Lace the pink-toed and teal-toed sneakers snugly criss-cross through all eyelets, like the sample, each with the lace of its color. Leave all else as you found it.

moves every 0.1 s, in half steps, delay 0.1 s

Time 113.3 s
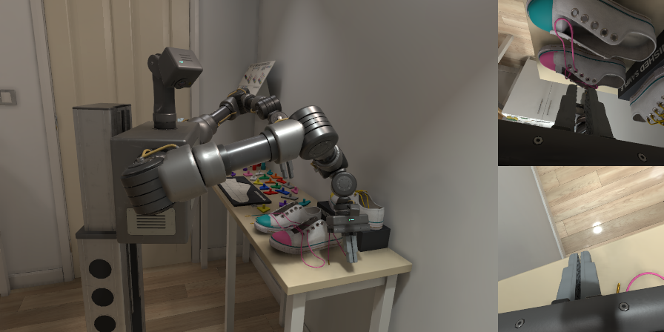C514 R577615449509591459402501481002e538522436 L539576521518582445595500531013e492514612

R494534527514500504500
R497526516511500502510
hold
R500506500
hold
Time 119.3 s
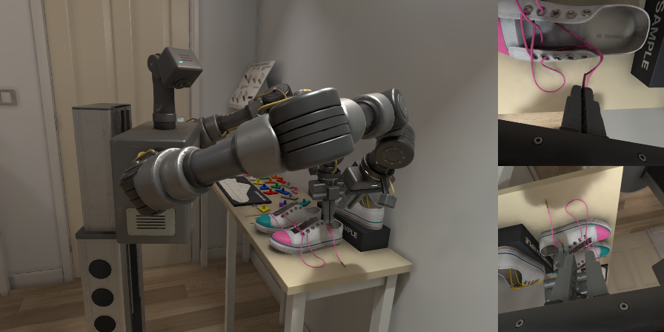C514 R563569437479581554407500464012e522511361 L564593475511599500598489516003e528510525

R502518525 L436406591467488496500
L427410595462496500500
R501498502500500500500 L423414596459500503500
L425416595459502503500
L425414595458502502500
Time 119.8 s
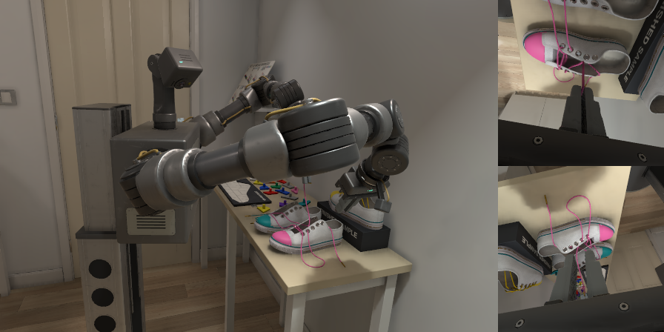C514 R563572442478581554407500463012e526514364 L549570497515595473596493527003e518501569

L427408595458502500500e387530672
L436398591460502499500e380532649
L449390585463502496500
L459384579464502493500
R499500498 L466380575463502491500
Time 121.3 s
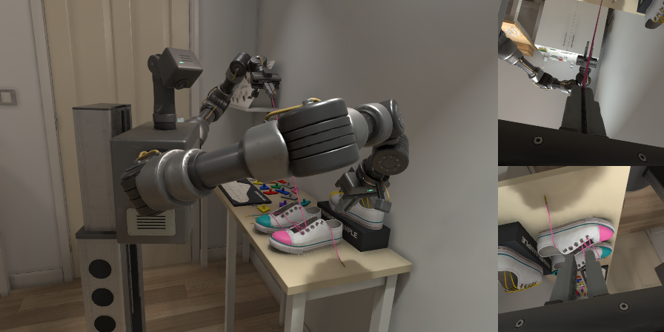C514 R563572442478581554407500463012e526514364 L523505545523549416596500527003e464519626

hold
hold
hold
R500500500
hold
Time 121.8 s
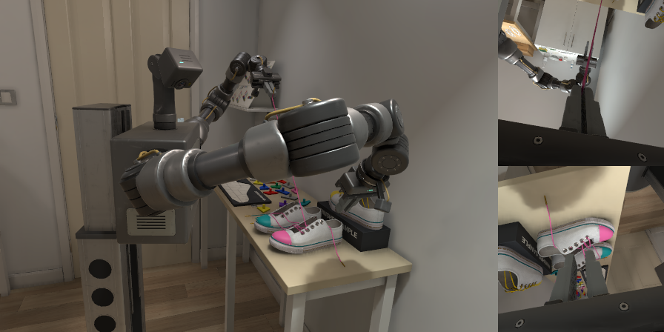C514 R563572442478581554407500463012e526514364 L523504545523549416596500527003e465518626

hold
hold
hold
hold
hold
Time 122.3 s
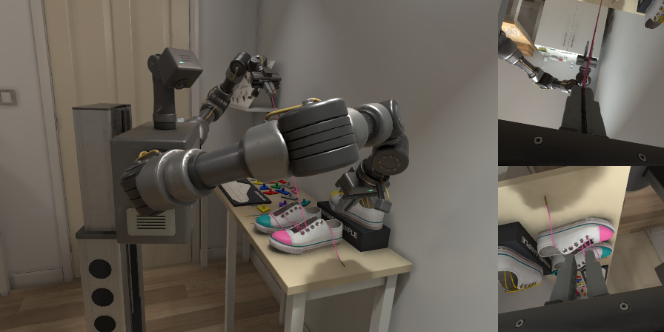C514 R563572442478581554407500463012e526514364 L523505545523549416596500527003e465518626

L502520495507498502500
L504546488516498505500
L511588475531498511500
L516620465542498513500
L519640457549498515500e550462468
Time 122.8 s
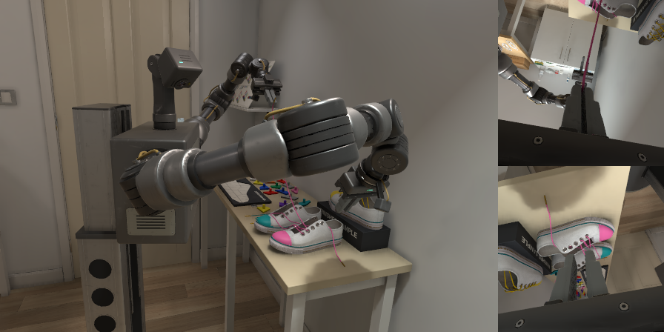C514 R563572442478581554407500463012e526514364 L524516542522561424596501528003e467517625

L519642457551498514500e560456458
L517642458552496516500e573454448
L519644457552496516500e593456430
L525638449552496516500e611456409
L531634437552496516500e621446378
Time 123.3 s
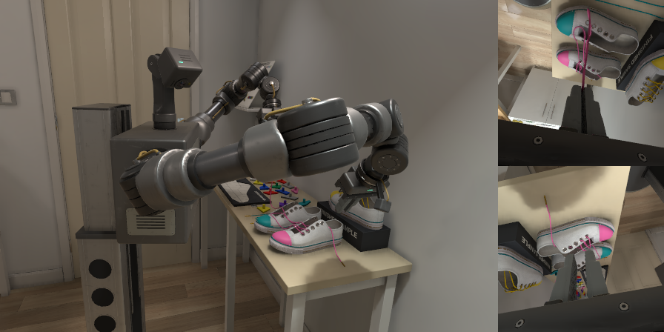C514 R563572442478581554407500463012e526514364 L529551532513589457595501530003e483507614

L536628425550494517500e625446347
L539622417550492517500e621454317
L543618416550492517500e614474296
L544614419550494517500e601498282
L546604429550496517500e577510273
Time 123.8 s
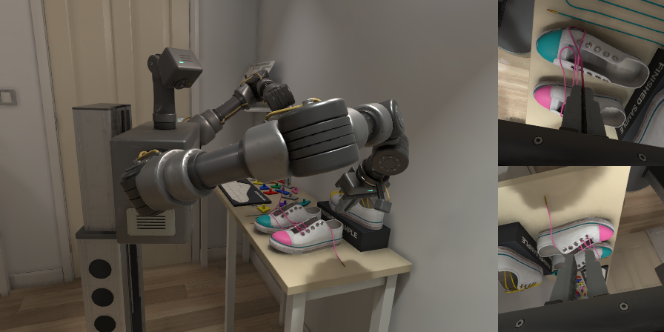C514 R563572442478581554407500463012e526514364 L538581513499600498593501536003e512497576

L548586441548496515500e550526282
L543566458540498512500e529536319
L531552468529500509500
L519532481516500505500
L509518490508500504500
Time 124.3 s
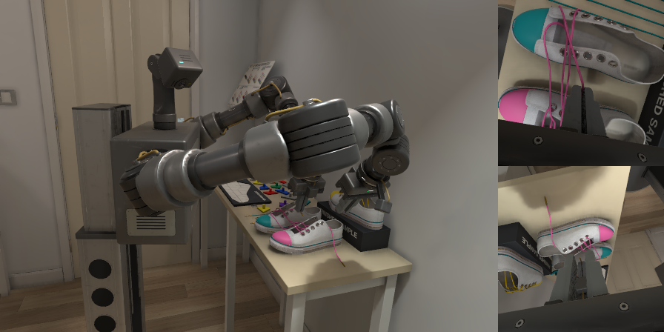C514 R563572441478581554407500463012e526514364 L547600502488594531593500537003e525504529

L505506496
L502502499
hold
hold
hold
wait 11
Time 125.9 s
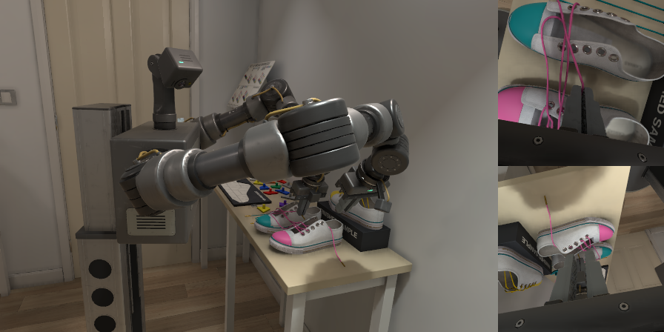C514 R563572442478581554407500463012e526514364 L548601501487593533593500537003e526506524

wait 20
L496500499500496500509
L494500500500494500500e497494497
L495502498
L499504492
L502504489
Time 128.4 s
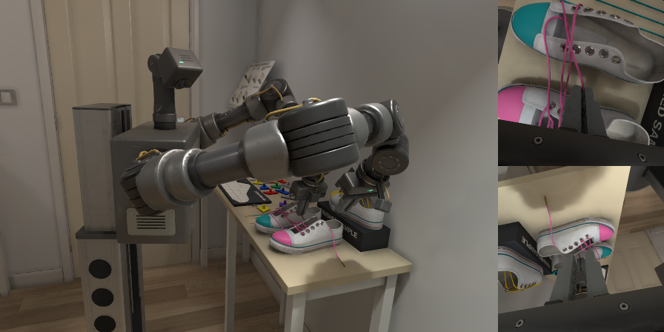C514 R563572442478581554407500463012e526514364 L548601501486593533592500540003e525506523

L504504488
L505504490
L504506488
L504506488
L505506490499500496500
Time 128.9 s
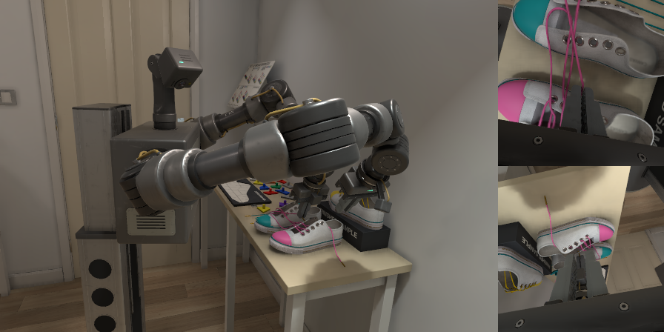C514 R563572442478581554407500463012e526514364 L548602498486593533592500540003e525507520

L504506494488500489500
L501506497475500481500
L500506500466502474509
R499500504 L500506500463502472500
R498506511499500498500 L501506497463504472500
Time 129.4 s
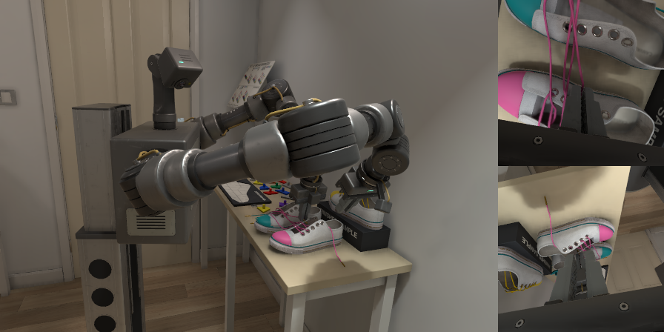C514 R563572442478581554407500463012e526514364 L549604496496598520592495540003e527506532

R493514523499500496500 L502504493464504474500
R488528551495500491500 L502502493464504474500
R483540573494500487500 L501502496464504474500
R478548592492500484500 L501502497464506474500
R476552597490500484500e533506559 L502502499464508476500e490528588
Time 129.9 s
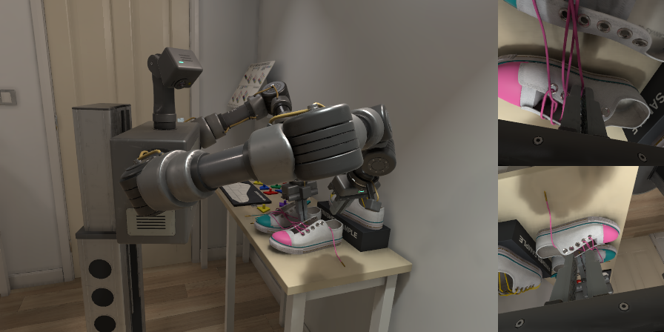C514 R561577450482584552407504463012e528516367 L550605495519598490591486540004e526508556

R477550599490500482500 L501502497463508479500
R475550595490500484500 L501502497462508481500
R477548592492500484500 L501502497461508484500
R480546585493498485500 L501502497463508485500
R485536567494498487500 L501502497475504489500
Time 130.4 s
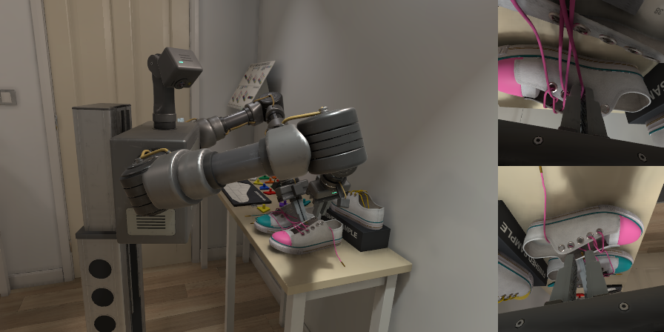C514 R555589473494589545408513462012e536518384 L550605495534585460590482539004e524519578

R490524544
R494510519499500496500
hold
hold
hold
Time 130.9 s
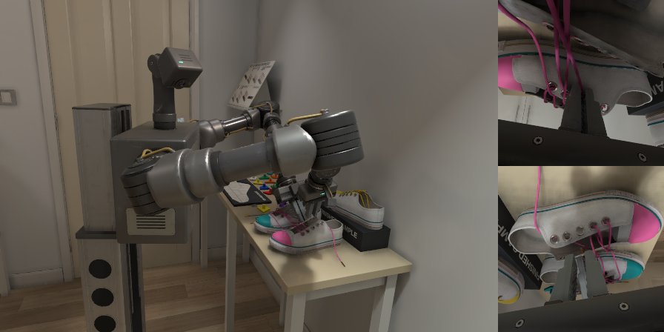C514 R553595483499591542410517461012e539520394 L550606495537578450590482539004e522526586

R501520510
R502540518499502498500e510518522
R501550523
R499544522
R499532515
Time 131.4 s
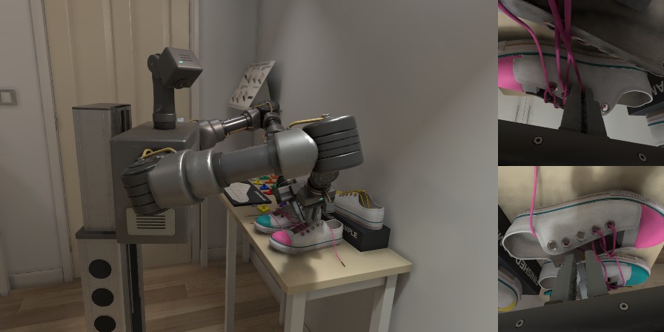C514 R553600486500591542410518461012e541523398 L550606495537579450590482539003e522526586

R499522509 L500500500
R501512504
R501506502
hold
hold
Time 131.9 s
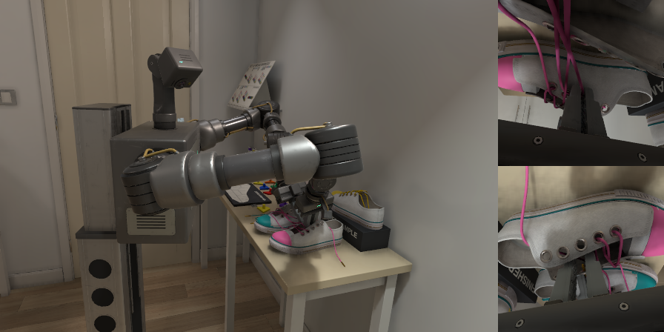C514 R553606489500591542409518462012e542526400 L550606495537579450590482539003e522526586

R500500500500500500488
hold
hold
hold
hold
hold
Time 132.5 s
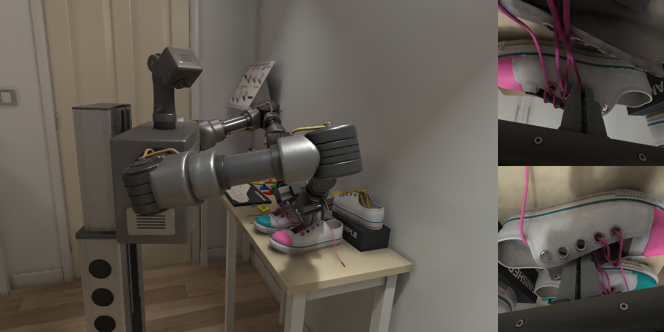C514 R553606489500591542409518461002e542526400 L550606495537579451590482539004e522526586

R500498500500500500509 L500500500500500500510
L500500500500500500509
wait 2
L498496501
L496490506
R499504498494502502500 L491476516
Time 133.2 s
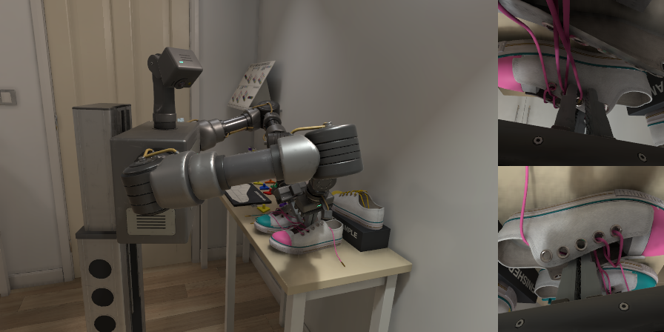C514 R553606489500591542409518461003e542526400 L550606495537579451590482539013e522526586

R502510493484506503500 L491458530
R501516491470508504500 L495438546
R501518491456510502509 L501424559e437452557
R501518489448512501500 L505428559e438458553
R502516489449512498500 L507446544
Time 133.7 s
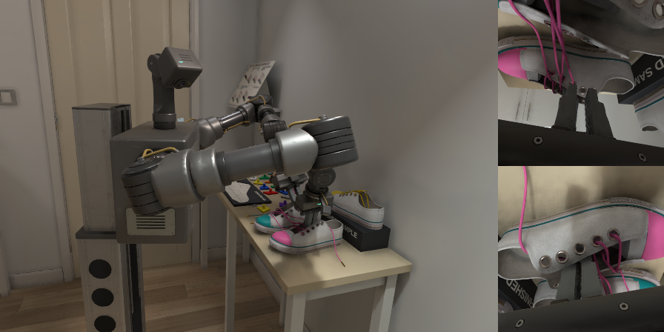C514 R553608487499596527408510463003e542523411 L549594503537579451590482540013e513519595

R501510491461508498500 L504470524
R500506494 L503488508
R501502496494500500500
hold
hold
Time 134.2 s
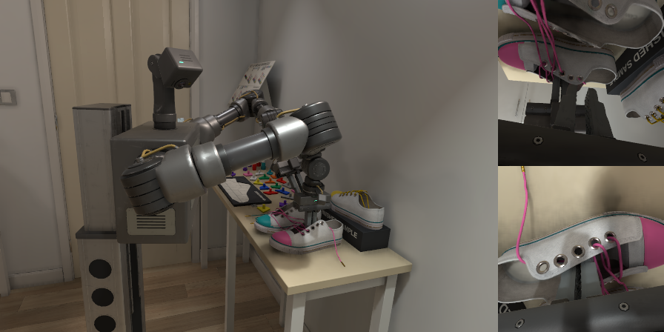C514 R554610485501600500406501467003e538519429 L550587509537579450590482539013e507515600

hold
hold
hold
hold
R500500500500500500490 L499498503494490508500
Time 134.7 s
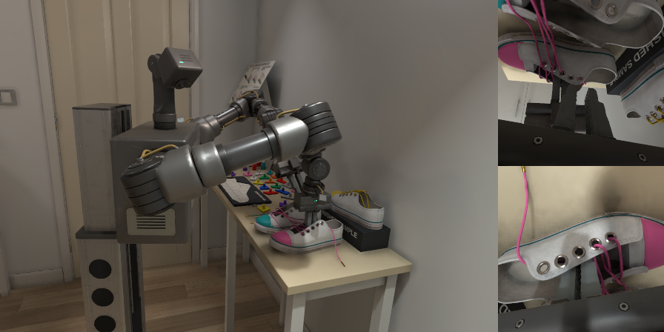C514 R554610485500600500406501467003e538519429 L550587509537579451590482539013e507515600

R502500499497500499500 L496494506489478517500
R508496497485496494500 L492490513479458532500
R516494499473494490500 L489486517472444543500
R528492501468490488500 L488484521467432551500e475496521
R536494507471492491500 L486484522467430553500
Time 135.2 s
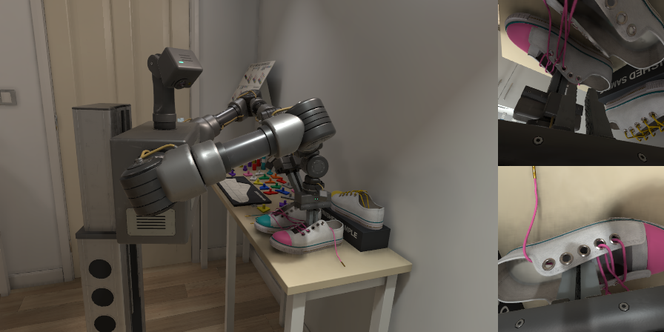C514 R556609485505599489407500464002e536518436 L548585511534579449575509565013e504515603

R544496510483502493500 L486484522468430555500
R545500514492512496500 L487484519471428556500
R546498518501514496500 L487484519471428558500
R547494520506510494500 L487484519473428558500e478496516
R545478514521500487500 L486484522475428557500e478496516
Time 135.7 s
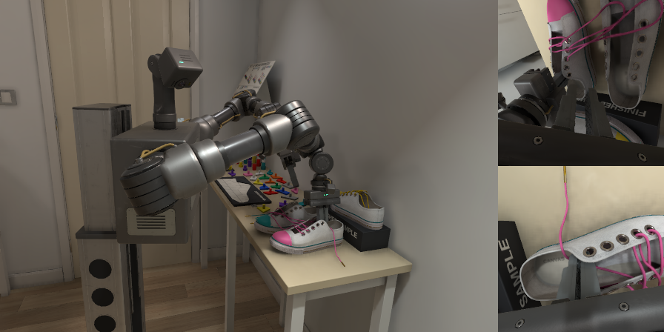C514 R566609489508598479405501468002e530520452 L545581516527580447513552585013e499515608

R542466505537492479500e532458394 L487484519476430555500e480496515
R548462486545486470500 L487484517477430556500e480500515
R549472471542484467500 L488484515477430556500e480502515
R545494451522486471500 L487484519478428558500
R537516435501490483500 L486484522480426560500
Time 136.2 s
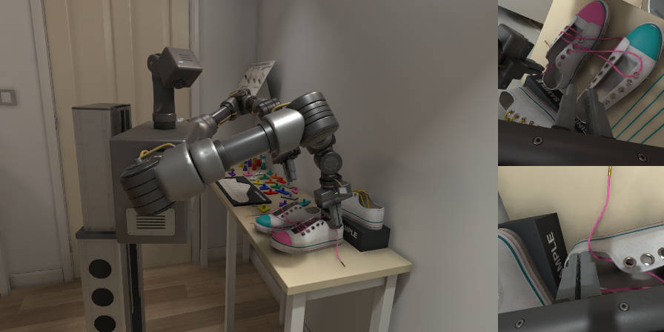C514 R578602486529595508411530465002e536514431 L542577521521581445442555559013e493515612

R527548430482494491500 L485484524481426561500
R522564427471498495500 L486484522483428561500
R524554422461498503500 L488484521482428559500e480500511
R532526413454498507500 L489486518485432556500
R534506406449496513500 L489488517488446546500
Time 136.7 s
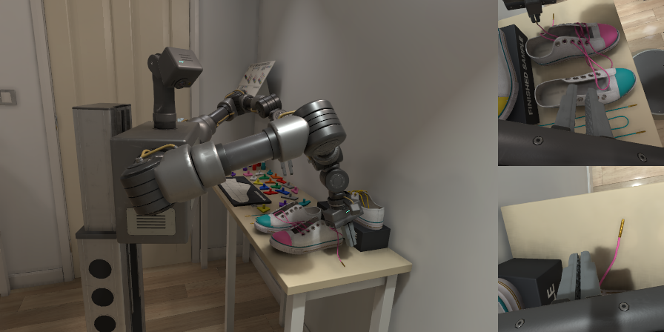C514 R585613469533594491414526455002e539518425 L539574526515581443402519502013e489516615

R530502409450496515500 L491492510492462532500
R521508432463496515500 L498496505495480516500
R507516466479498513500 L500500500500492506500
R492528501496498512500 L500500500
R482538523508500512500
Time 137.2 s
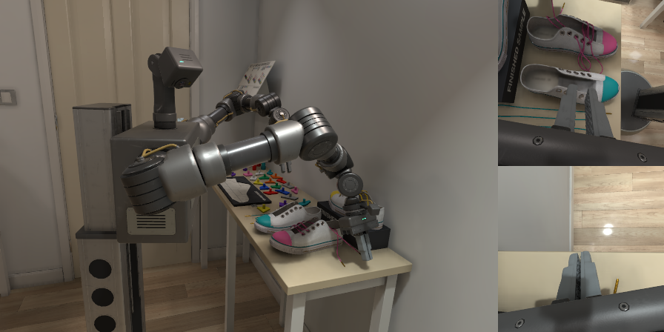C514 R590615453523591464414501449002e538523437 L538572528512581443402500479013e487516617

R483536525511500509500
R491528516510500505510
R498516505e507516485
Re505510490
hold
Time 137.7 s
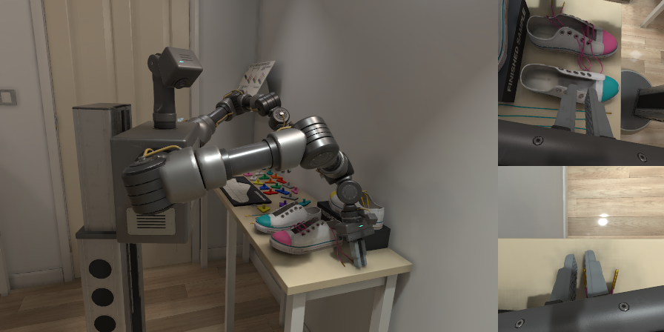C514 R587622457518594470414500448012e539528436 L538572528512581443402500479013e487516616

R500498500
R499486503
R497474503503504501500
R484462510514514504500
R469460519525526506500
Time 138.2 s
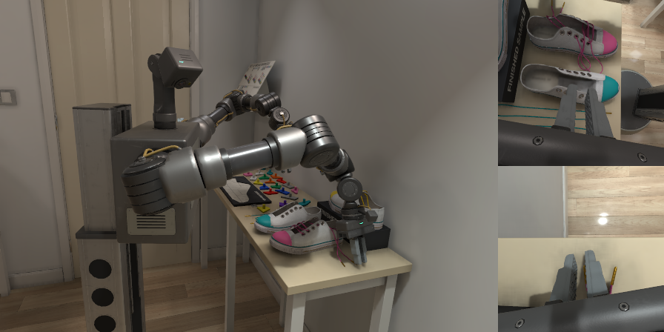C514 R587619458517594471414500450012e539528436 L538572528512581443402500479013e487516616

R451470529537542511500
R439486538543550515500
R446494533537546517500
R464496525525532512500
R481498513513516508500
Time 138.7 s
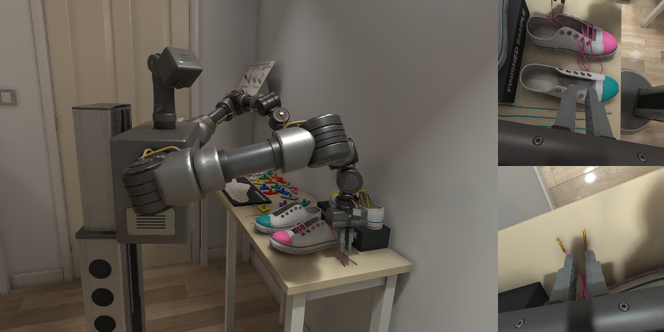C514 R575614465502600496402502482012e542525419 L538572528512581443402500479013e487516616

hold
hold
hold
hold
R502526493500502500500
R504548488500504500500
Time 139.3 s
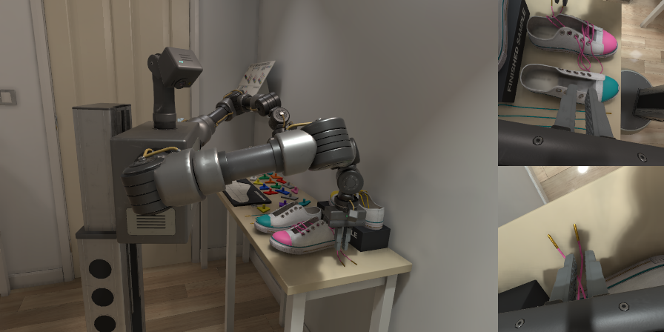C514 R574614466500600500401500486012e542526416 L538572528512581443402500479013e487516616

R504554486
R504538492500502500500
R501522497
R498510501
R498504501
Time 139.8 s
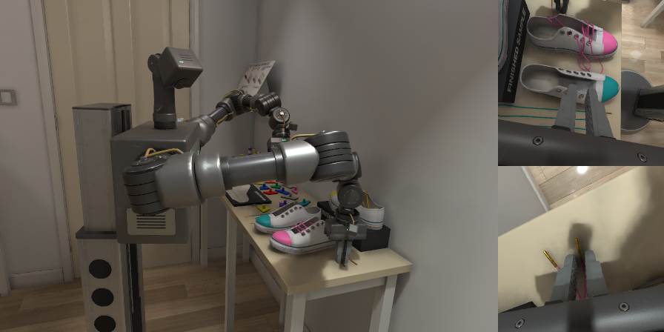C514 R575623464500600500401500488012e544532415 L538572528512581443402500479013e487516616

hold
R500504500500500500488
hold
hold
hold
hold
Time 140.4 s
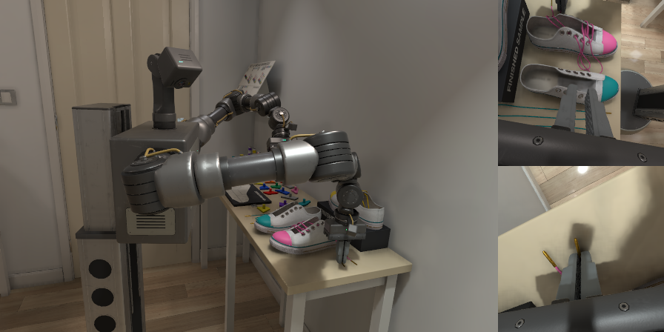C514 R574623464500600500401500488002e544532415 L537572528512581443402500479013e487516616

R500498500
R500490500e497486503
R500478500
R500472500
R500478500
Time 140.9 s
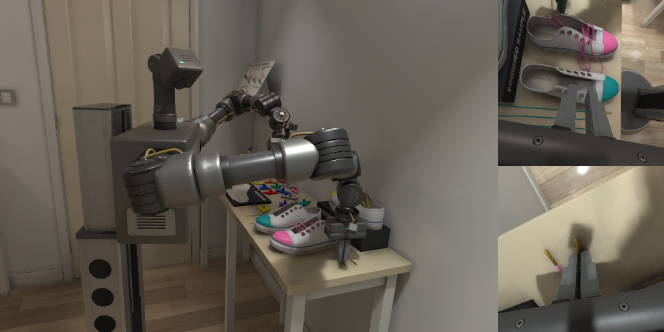C514 R575622464500600500401500488002e543530415 L538572528512581443402500479013e487516616

hold
hold
hold
R500484500 L502500499
R499466503500496500500 L502498499500502500500
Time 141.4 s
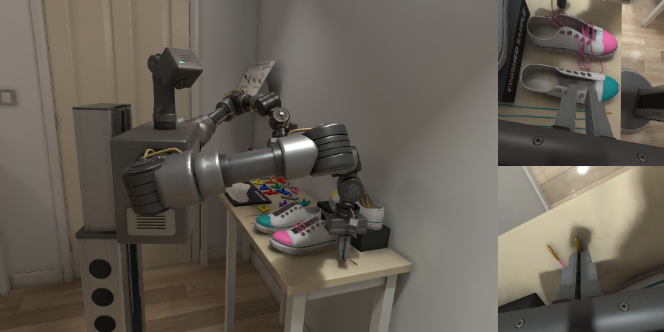C514 R575619464500600500401500488002e543529415 L538572528512581443402500479013e487516616

R497438510501478497500 L504498499
R494420519502454493500 L504500499
R493404528502428487500
R489400531501410483500
R484398522501400485500e462410488
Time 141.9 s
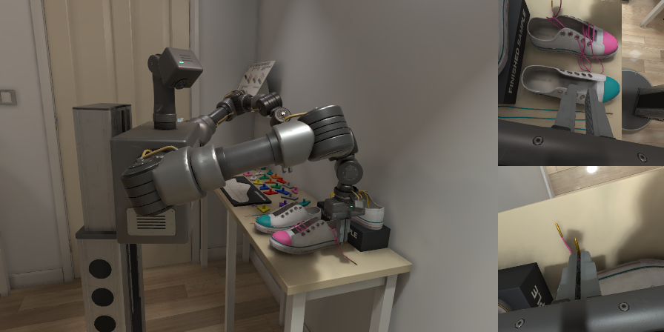C514 R574604467504600501407505462002e540518415 L539572528512581443402500480013e488516616

R478402510504398488500
R470410487513400495500
R462416469520402502500
R458420457524406502500
R457422455527408499500
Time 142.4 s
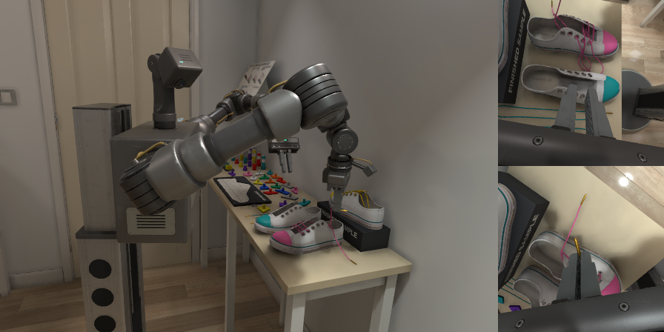C514 R568581468507599515466516407002e531500404 L538572528512581443402500480013e488516616

R456420458532410493500e457474392
R456418458535410490500
R457416455537410485500
R462414452540412480500
R478404442542418475500
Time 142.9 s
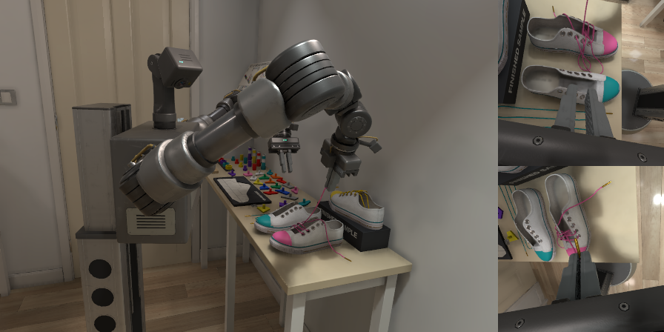C514 R557562457492591540539539417002e521495378 L538572528512581443402500480013e488516616

R491392431547424469500
R505382422549430464500
R510376418552434459500
R513372415554436454500
R513372415555440450500
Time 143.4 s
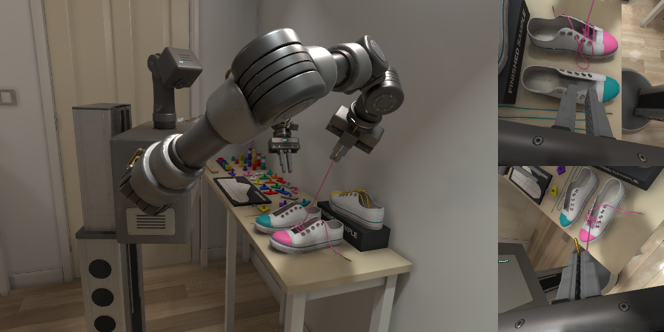C514 R555535440482575564587542475002e508494359 L538572528512581443402500480013e488516616

R512376418553446450500
R512386424550456454500
R509408440539470466500
R508434455525484481500
R506460475515494493500
